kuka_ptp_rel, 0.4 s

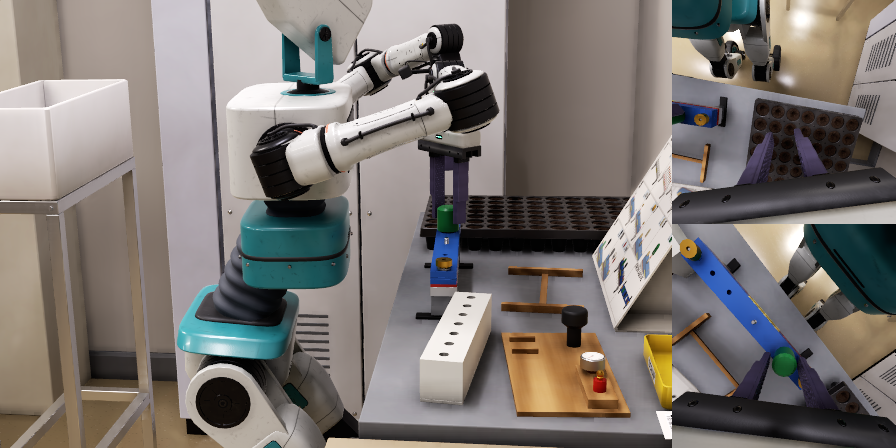R joints 109 8 -89 104 -70 89 -121, 326 39 124, 0 0 -100, -62 79 0, 50. L joints 117 70 -88 124 -67 107 -108, 329 293 172, 0 0 -100, -24 97 0, 38. Torso joints 274. Base. Camera 252 -1898 615, -7 96 -25, 100 7 -3

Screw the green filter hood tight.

R: PTP_REL {A1 -1.41, A2 -0.23, A3 1.27, A4 -0.06, A5 -1.15, A6 1.48, A7 -13.05}
R: GRIP(8.9)
